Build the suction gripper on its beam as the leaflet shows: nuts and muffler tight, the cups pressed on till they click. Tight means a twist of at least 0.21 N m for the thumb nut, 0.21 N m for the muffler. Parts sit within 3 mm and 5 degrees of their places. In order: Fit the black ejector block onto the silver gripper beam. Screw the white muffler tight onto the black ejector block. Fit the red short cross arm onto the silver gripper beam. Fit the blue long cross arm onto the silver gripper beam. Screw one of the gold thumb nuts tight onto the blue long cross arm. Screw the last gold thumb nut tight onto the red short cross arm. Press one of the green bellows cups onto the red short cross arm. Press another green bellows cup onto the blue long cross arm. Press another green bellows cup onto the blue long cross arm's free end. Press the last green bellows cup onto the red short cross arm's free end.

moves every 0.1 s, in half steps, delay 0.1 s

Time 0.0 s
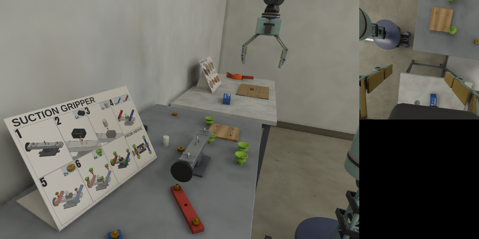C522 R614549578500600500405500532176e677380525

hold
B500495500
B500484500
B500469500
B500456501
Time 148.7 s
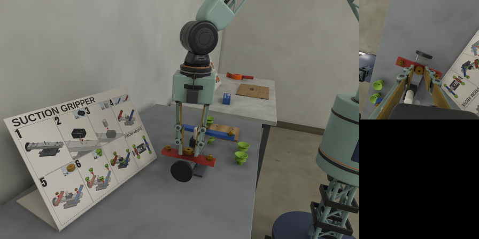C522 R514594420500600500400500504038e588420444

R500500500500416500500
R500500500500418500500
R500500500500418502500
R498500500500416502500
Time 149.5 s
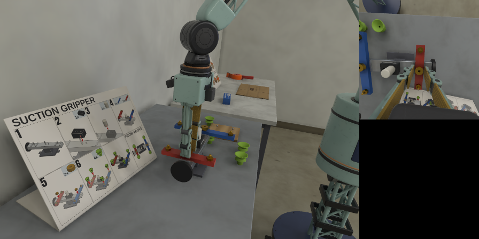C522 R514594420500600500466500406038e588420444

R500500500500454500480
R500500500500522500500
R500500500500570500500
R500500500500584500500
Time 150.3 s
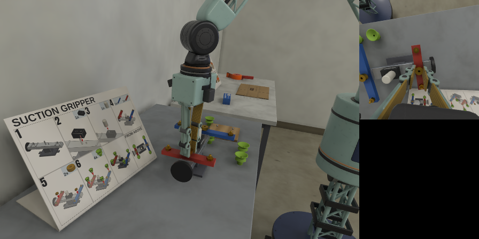C522 R514594420500600500436500423026e588420444

R500500500500584500500
R500500500500584500500
R500500502500582500500
R500500502500582500500
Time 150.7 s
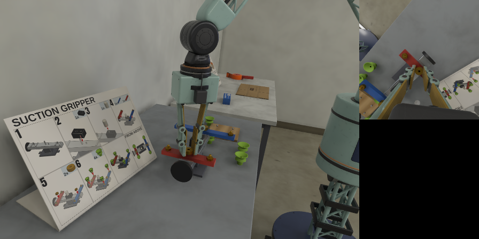C522 R514594420500600500403500476026e588420444

R500500500500584500500
R500500500500584500500
R500500500500582500500
R500500502500582500500
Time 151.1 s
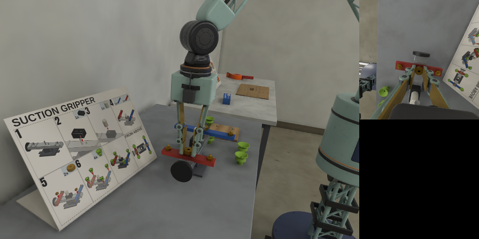C522 R514594420500600500407500538026e588420444

R500500500500584500500
R500500500500584500500
R500500500500582500500
R500500502500582500500
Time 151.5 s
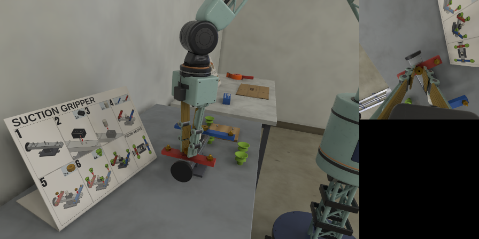C522 R514594420500600500447500585026e588420444

R500500500500584500500
R500500500500584500500
R500500500500582500500
R500500500500582500500
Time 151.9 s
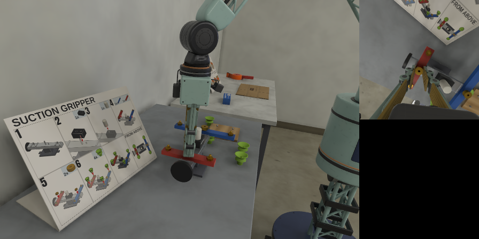C522 R514594420500600500507500600026e588421444

R500500500500584500500
R500500500500584500500
R500500500500584500500
R500502500500584500500
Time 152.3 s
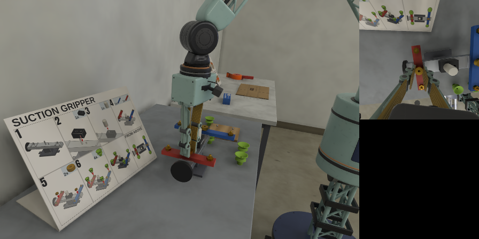C522 R514594420500600500564500577026e588420444

R500502500500582500500
R500502500500582500500
R500502500500584500500
R500502500500584500500
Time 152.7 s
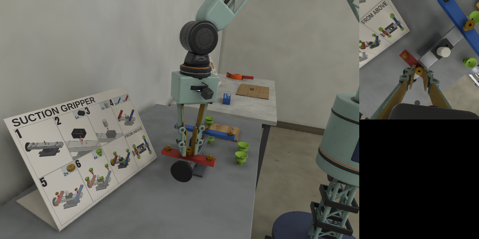C522 R514594420500600500597500525026e588420444

R500502500500582500500
R500502500500582500500
R500502500500584500500
R500502500500584500500
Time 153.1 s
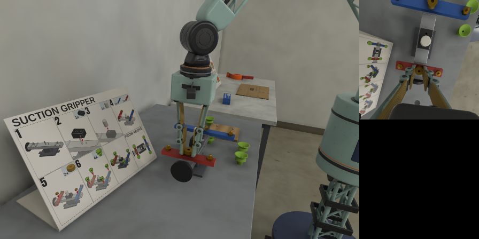C522 R514594420500600500593500463026e588420444

R500502500500584500500
R500502500500574500500
R500502500500544500500
hold
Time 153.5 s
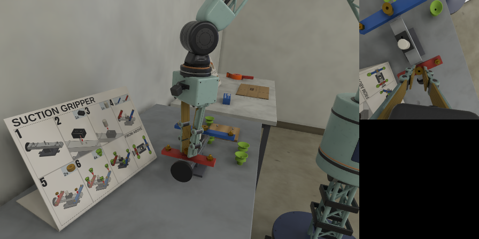C522 R514594420500600500556500417026e588420444

R500502500500502500500
hold
hold
R500502500500464500511
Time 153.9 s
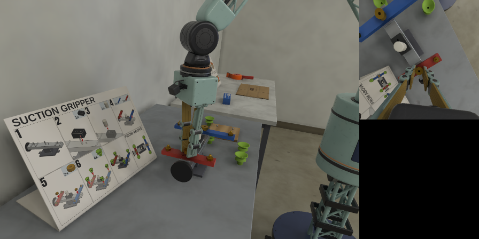C522 R514594420500600500550500413026e588420444

R500502500500430500500
R500502500500416500500
R500502500500414500500
R500500500500414500500
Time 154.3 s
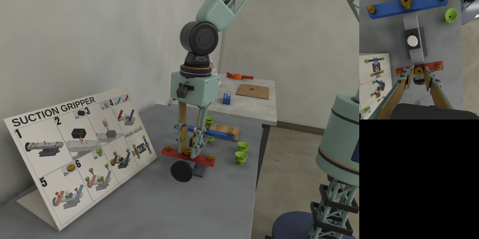C522 R514594420500600500584500446038e588421444

R500498500500416500500
R500498500500416500500
R500500500500416500500
R500500500500418500500
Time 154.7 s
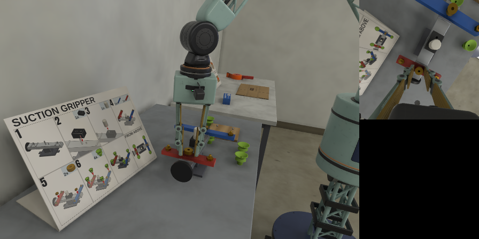C522 R514594420500600500600500507037e588420444

R500500500500418500500
R500500500500418500500
R500500500500416500500
R500500500500416500500
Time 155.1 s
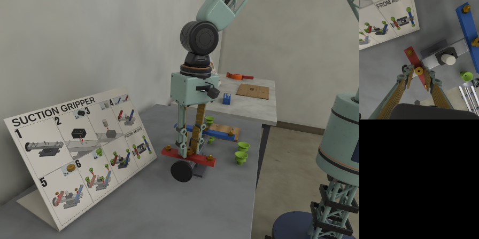C522 R514594420500600500577500564037e588420444

R500500500500418500500
R500500500500418500500
R500500500500416500500
R500500500500416500500
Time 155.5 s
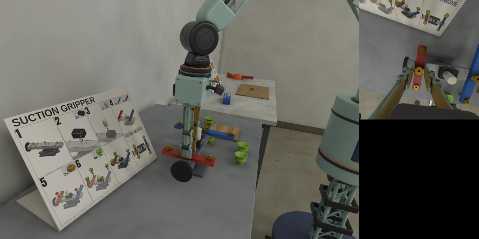C522 R514594420500600500524500597037e588420444

R500500500500418500500
R500500500500418500500
R500500500500418500500
R500500500500418500500
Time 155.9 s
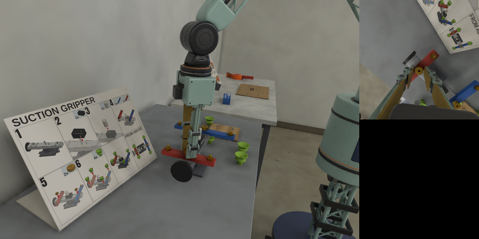C522 R514594420500600500463500593037e588420444

R500500500500416500500
R500500502500416500500
R500500500500418500500
R500500500500418500500
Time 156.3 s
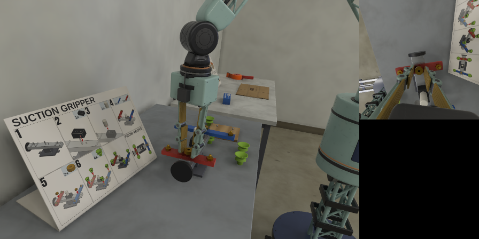C522 R514594420500600500416500554037e588420444

R500500500500416500500
R500500500500416500500
R500500500500418500500
R500500500500418500500
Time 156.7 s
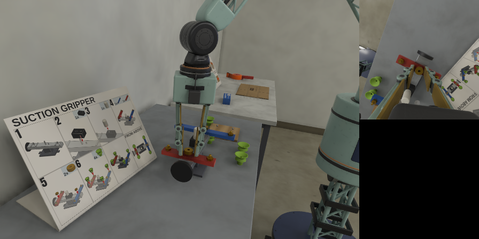C522 R514594420500600500400500494037e588421444

R500500500500416500500
R500500500500416500500
R500500500500418500500
R500500500500418500500
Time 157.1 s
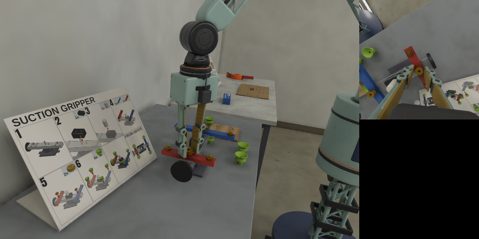C522 R514594420500600500423500436037e588421444

R500500500500418500500
R500500500500418500500
R500500500498416500500
R500500500498418500480
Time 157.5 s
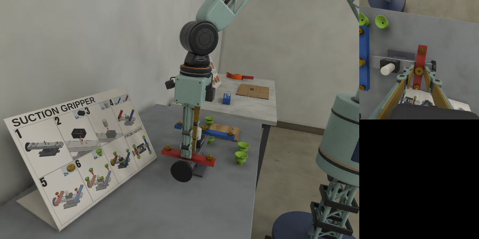C522 R514594420500600500474500403037e588421444

R500500500500460500500
R500500500500528500500
R500500500500572500500
R500500502500584500500
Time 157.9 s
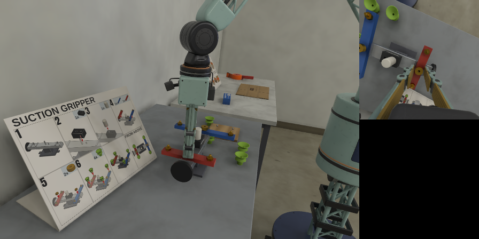C522 R514594420500600500483500401038e588421444

R500500500500584500500
R500502500500582500500
R500502500500582500500
R500502500500584500500
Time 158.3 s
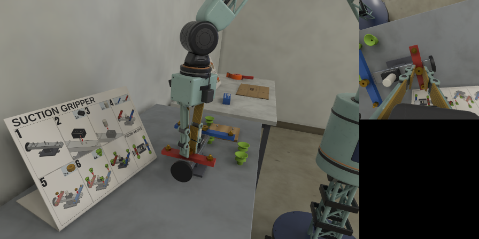C522 R514594420500600500429500430028e588420444

R500502500500584500500
R500502500500582500500
R500502500500582500500
R500502500500584500500
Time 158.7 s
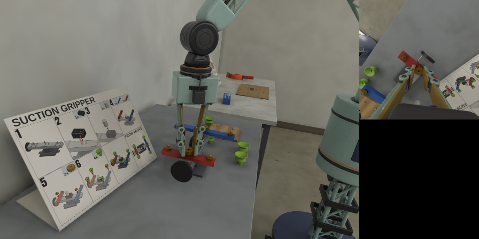C522 R514594420500600500401500485028e588420444

R500502500500584500500
R500502500500582500500
R500502500500582500500
R500502500500584500500
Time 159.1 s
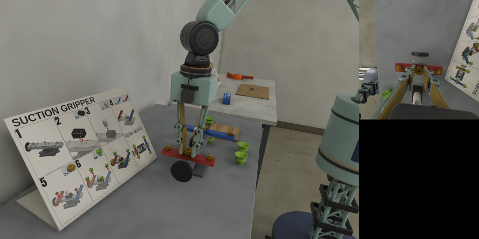C522 R514594420500600500411500546028e588420444

R500502500500584500500
R500502500500582500500
R500502500500582500500
R500502500500584500500
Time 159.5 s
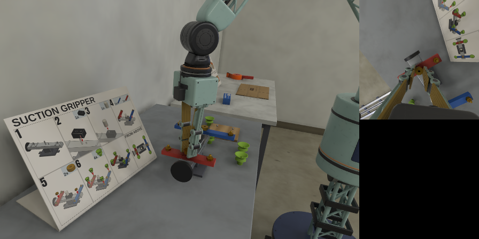C522 R514594420500600500455500589028e588420444

R500502500500584500500
R500502500500582500500
R500502500500582500500
R500502500500584500500
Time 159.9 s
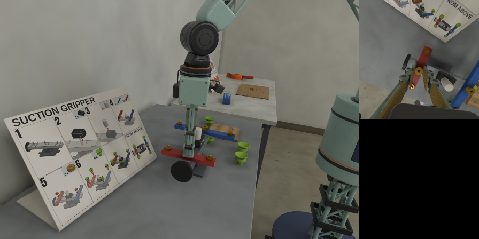C522 R514594420500600500516500599028e588421444

R500502500500584500500
R500502500500582500500
R500502500498582500500
R500502500498584500500
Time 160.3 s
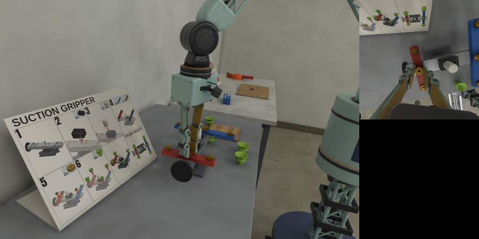C522 R514594420500600500571500571028e588421444

R500502500500584500500
R500502500500582500500
R500502500500582500500
R500502500500584500500
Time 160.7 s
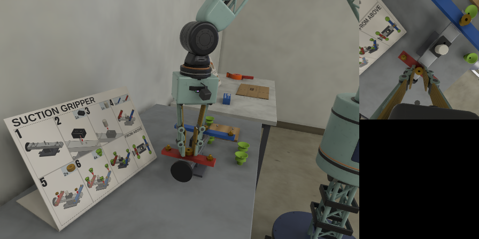C522 R514594420500600500599500516028e588421444

R500502500500584500500
R500502500500582500500
R500502500500582500500
R500502500500584500500
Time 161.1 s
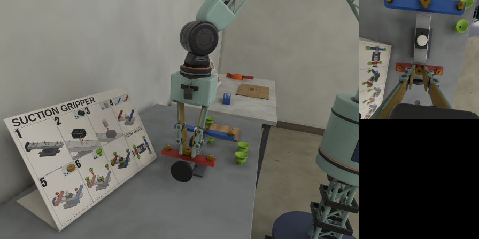C522 R514594420500600500589500455028e588421444

R500502500500584500500
R500502500500572500500
R500502500500540500500
R500502500500512500500
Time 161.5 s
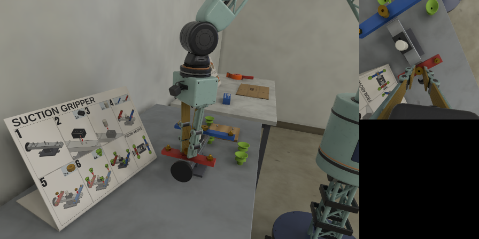C522 R514594420500600500552500414028e587421444

hold
hold
R500502500500464500510
R500502500500430500500
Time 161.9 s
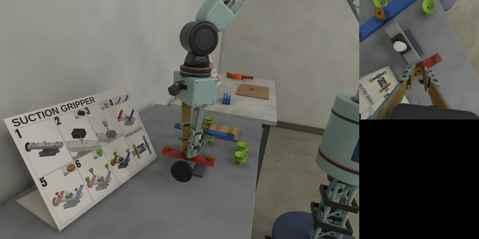C522 R514594420500600500552500415028e587421444

R500502500500416500500
R500502500500414500500
R500500500500414500500
R500500500500416500500
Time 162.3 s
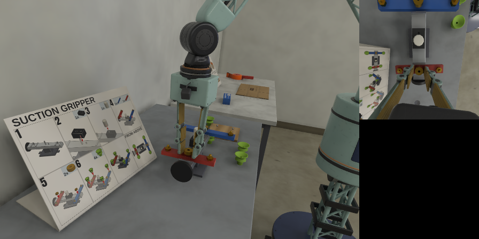C522 R514595420500600500592500461038e587421444

R500500500500418500500
R500500500500418500500
R500500500500416500500
R500500500500416500500
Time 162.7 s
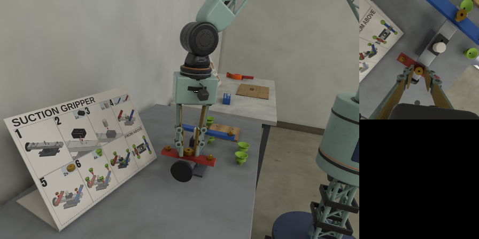C522 R514595420500600500598500522038e587421444

R500500500500416500500
R500500500500418500500
R500500500500418500500
R500500500500418500500
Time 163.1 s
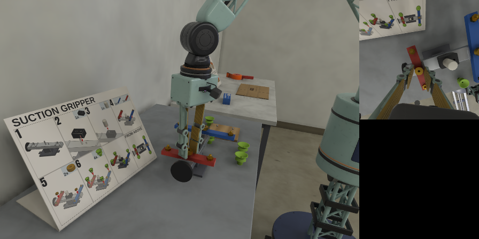C522 R514595420500600500566500575038e588421444

R500500500500418500500
R500500500500416500500
R500500500500416500500
R500500500500418500500
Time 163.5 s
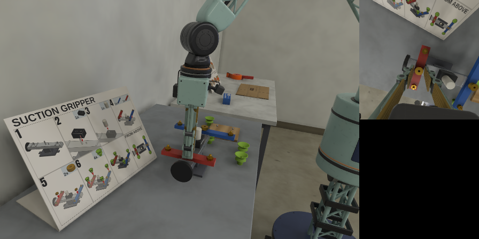C522 R514595420500600500509500600038e588421444

R500500500500418500500
R500500500500416500500
R500500500500416500500
R498500500500418500500
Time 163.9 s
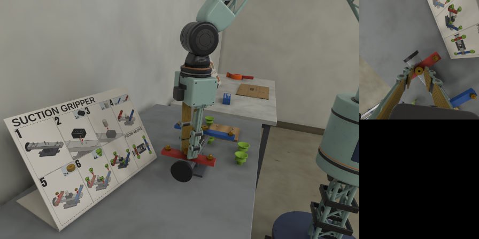C522 R514594420500600500449500586038e588421444

R498500500500418500500
R500500500500416500500
R502500500500416500500
R500500500500418500500
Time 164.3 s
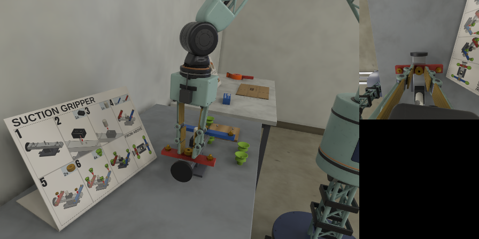C522 R514594420500600500408500539038e587421444

R500500500500418500500
R500500502500418500500
R500500502500416500500
R500500500500418500500
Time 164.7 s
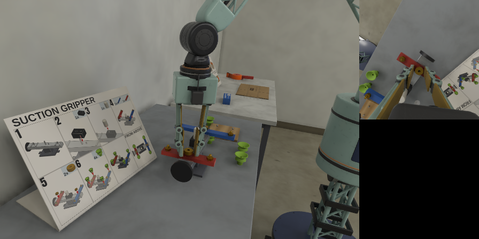C522 R514594420500600500402500479038e587421444

R500500500500418500500
R500500500500416500500
R500500500500416500500
R500500500500418500500
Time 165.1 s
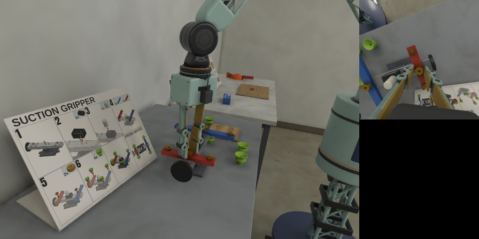C522 R514594420500600500434500425038e587421444

R500500500500418500500
R500500500500416500500
R500500500500418500479
R500500500500460500500
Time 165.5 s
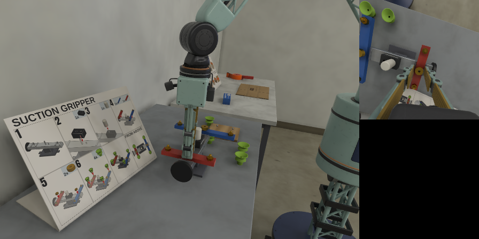C522 R514595420500600500490500400038e587421444

R500500500498528500500
R500500500500572500500
R500500500500582500500
R500500500500584500500
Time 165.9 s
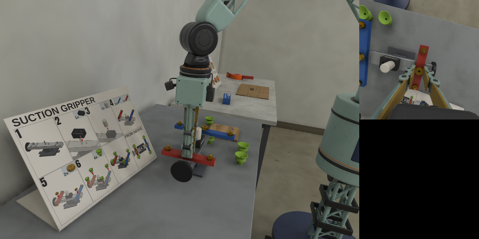C522 R514595420500600500468500405028e587421444

R500500500500584500500
R500500500500584500500
R500500500500584500500
R500500500500582500500
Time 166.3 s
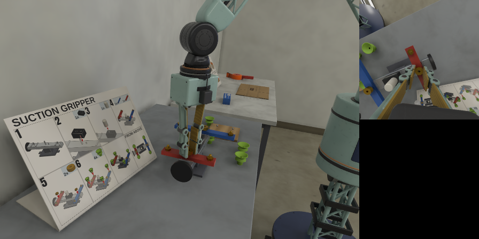C522 R514595420500600500418500442028e587421444

R500500500500582500500
R500500500500584500500
R500500500500584500500
R500500500500582500500
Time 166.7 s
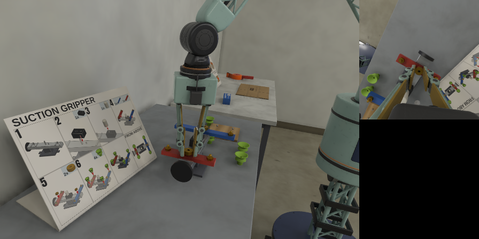C522 R514595420500600500400500501028e587421444

R500500500500582500500
R500500500500584500500
R500500500500584500500
R500500500500582500500
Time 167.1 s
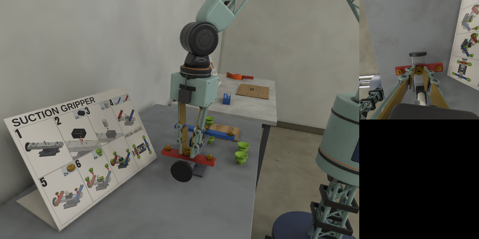C522 R514595420500600500420500560028e587421444

R500500500500582500500
R500500500500584500500
R500500500500584500500
R500500500500584500500
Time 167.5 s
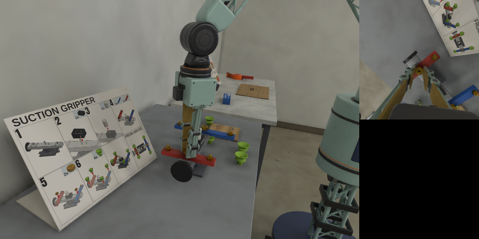C522 R514595420500600500470500595028e587421444

R500502500500582500500
R500502500500584500500
R500502500500584500500
R500502500500582500500
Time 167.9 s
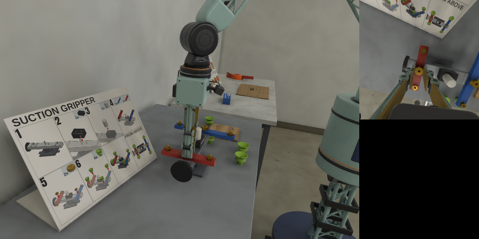C522 R514595420500600500532500595028e587421444

R500502500500582500500
R500502500500584500500
R500502500500584500500
R500502500500582500500
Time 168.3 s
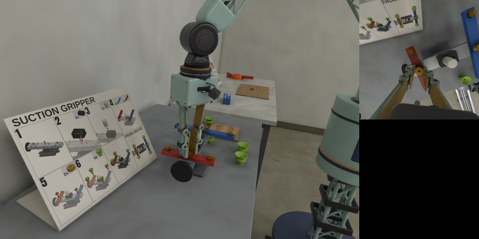C522 R514595420500600500581500558028e587421444

R500502500500584500500
R500502500500584500500
R500502500500584500500
R500502500500584500500
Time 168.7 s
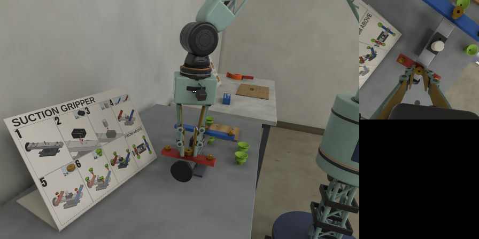C522 R514595420500600500600500500028e587421444

R500502500500584500500
R500502500500582500500
R500502500500582500500
R500502500500584500500
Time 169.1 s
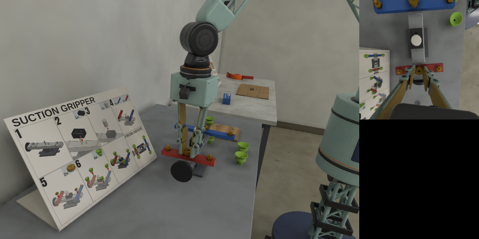C522 R514595420500600500581500442028e587421444

R500502500500574500500
R500502500500542500500
hold
hold
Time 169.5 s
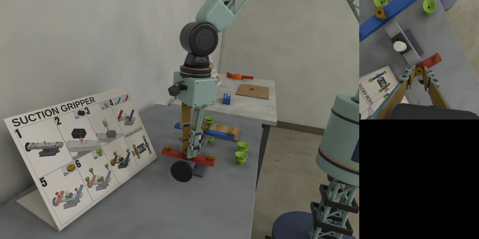C522 R514595420500600500550500413028e587421444

R500502500500466500510
R500502500500434500500
R500502500500420500500
R502504500500418500500
